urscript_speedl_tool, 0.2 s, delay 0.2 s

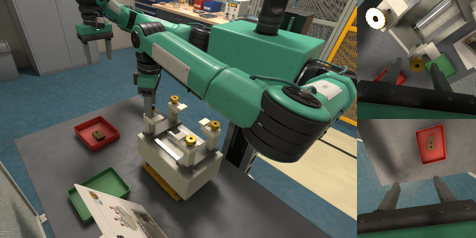R -276 302 740, 0 100 0, -73 0 -68, 68. L -62 361 528, 0 100 0, -8 0 -100, 58. Base. Camera 631, 4 61 79, 100 -7 0

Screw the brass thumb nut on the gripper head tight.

speedl(in_tool([0.000, 0.000, 0.000, 0.00, 0.00, 0.00]), a=5) # right
rq_move(97) # right
speedl(in_tool([0.024, 0.020, -0.124, 0.00, 0.00, 0.00]), a=5) # left
rq_move(93) # left
set_base([0.000, 0.000, 0.00])
